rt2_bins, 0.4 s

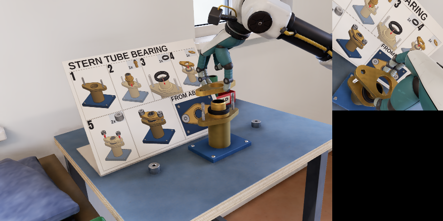R 380 -371 181, 0 0 -100, 75 -66 0, 52, tips 16 12 125, 24 79 125, 6 79 125, -10 43 56, -22 42 51. Base. Camera 340 350 383, 22 -91 -34, -98 -20 -9

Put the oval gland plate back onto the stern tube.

0 125 126 118 128 129 120 156 128 128 128 128 128 128 128 128 128 128 128 128 128 128 128 128 128 128
